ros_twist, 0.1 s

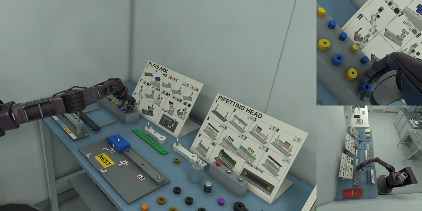R 664 -254 74, 0 0 -100, 100 6 0, 11, tips 13 27 104, 20 50 105, 5 50 105, -8 34 53, -18 33 48. Base. Camera -198 -1293 800, 65 61 -45, 71 -70 7

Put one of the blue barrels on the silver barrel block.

twist: {linear: {x: 0.000, y: -0.003, z: 0.111}, angular: {x: 0.00, y: 0.00, z: 0.00}}
gripper: {position: 0.000}
thumb: {thumb_x: 0.000, thumb_y: 0.000, thumb_z: 0.000}
index: {index_x: 0.000, index_y: 0.000, index_z: 0.000}
middle: {middle_x: 0.000, middle_y: 0.000, middle_z: 0.000}
ring: {ring_x: 0.000, ring_y: 0.000, ring_z: 0.000}
little: {little_x: 0.000, little_y: 0.000, little_z: 0.000}
cmd_vel: {linear: {x: 0.000, y: 0.000}, angular: {z: 0.00}}
